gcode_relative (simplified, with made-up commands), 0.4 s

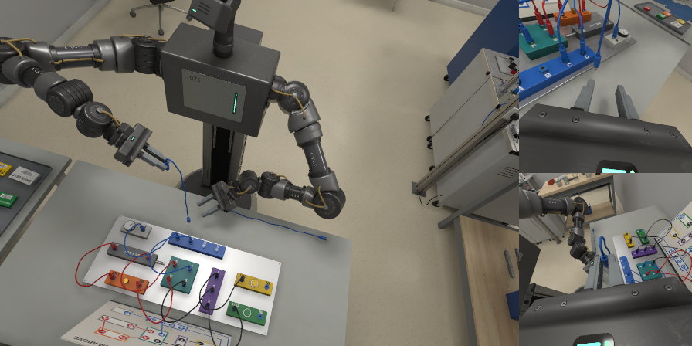R 431 -50 1216, 3 87 -50, 100 -3 0, 12. L 383 53 890, 53 -68 -51, -79 -62 0, 39. Base. Camera 885 224 1986, -56 0 -83, -24 96 16

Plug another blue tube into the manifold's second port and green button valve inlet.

T1 G91 G1 X0.0 Y0.0 Z0.0 A0.0 B0.0 C0.0 S0.5
